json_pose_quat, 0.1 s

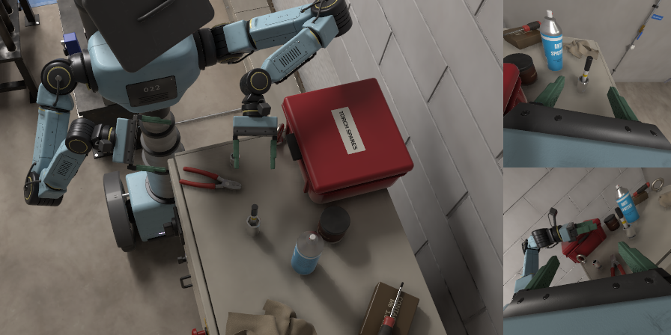R 345 -7 192, 34 94 -7, 84 -33 -43, 110. L 446 205 173, 88 -24 -42, -26 -97 1, 80. Camera 1107 -39 1576, -42 15 -90, 27 96 3
{"right": {"position": [0.345, -0.007, 0.192], "rotation": [0.506, -0.677, -0.277, -0.457], "gripper": 0.110}, "left": {"position": [0.446, 0.205, 0.173], "rotation": [0.073, 0.835, -0.109, 0.534], "gripper": 0.080}}

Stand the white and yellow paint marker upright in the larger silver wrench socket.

{"right": {"position": [0.345, -0.008, 0.192]}, "left": {"position": [0.443, 0.205, 0.174], "rotation": [0.073, 0.836, -0.109, 0.533]}}
